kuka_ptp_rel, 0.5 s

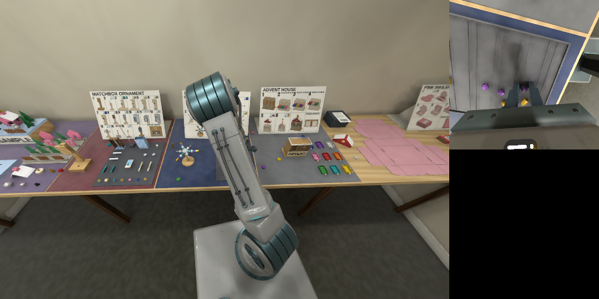R joints -28 37 -37 128 49 29 35, 446 -24 20, 0 0 -100, -99 -13 0, 20. Torso joints 505. Base. Camera 0 134 712, 65 -14 -75, -21 -98 0

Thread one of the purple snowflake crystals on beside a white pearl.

PTP_REL {A1 -0.71, A2 -0.56, A3 -0.83, A4 0.06, A5 -0.76, A6 0.56, A7 0.67}
GRIP(10.4)
